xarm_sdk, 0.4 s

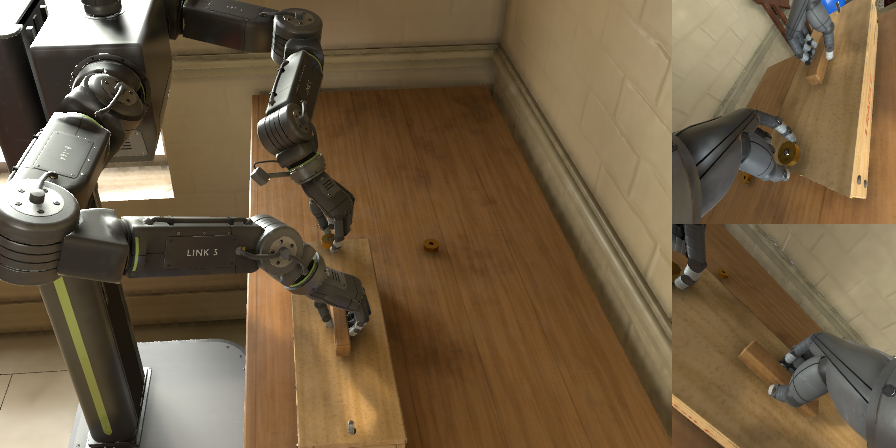R 410 -412 109, 0 2 -100, 100 9 0, 17, tips 13 24 105, 17 53 105, 3 53 105, -11 52 103, -23 52 91. L 407 -225 113, 1 0 -100, -77 64 -1, 11, tips -3 -24 104, 26 -57 105, 6 -37 59, -8 -35 52, -18 -34 47. Base. Camera 349 -1167 893, 6 78 -62, 100 -7 0
right.set_servo_cartesian([409.9, -411.6, 108.8, -180.0, -1.2, 95.3])
right.set_gripper_position(176)
right.move_thumb(12.8, 23.9, 104.6)
right.move_index(17.1, 53.3, 105.2)
right.move_middle(3.4, 53.0, 104.8)
right.move_ring(-10.7, 52.2, 103.1)
right.move_little(-22.6, 51.8, 91.2)
left.set_servo_cartesian([406.9, -225.1, 112.6, -179.7, 0.1, -130.0])
left.set_gripper_position(116)
left.move_thumb(-3.0, -23.6, 104.2)
left.move_index(26.4, -57.2, 105.0)
left.move_middle(5.7, -37.2, 58.8)
left.move_ring(-8.3, -35.0, 52.5)
left.move_little(-18.3, -34.4, 46.9)
base.move(0.0, 0.0, 0.0)

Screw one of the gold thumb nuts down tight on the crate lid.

right.set_servo_cartesian([409.8, -411.4, 109.5, -180.0, -1.2, 95.4])
right.set_gripper_position(15)
right.move_thumb(13.0, 46.9, 96.6)
right.move_index(16.8, 38.2, 99.8)
right.move_middle(3.8, 48.0, 102.8)
right.move_ring(-9.9, 50.3, 102.3)
left.set_servo_cartesian([406.9, -225.0, 112.8, -179.7, 0.1, -130.0])
left.set_gripper_position(125)
left.move_thumb(12.2, -24.8, 102.8)
left.move_index(12.8, -55.3, 103.5)
left.move_middle(5.7, -37.3, 58.6)
left.move_ring(-8.3, -35.1, 52.6)
left.move_little(-17.7, -34.6, 46.2)
base.move(-0.1, 0.1, 0.0)
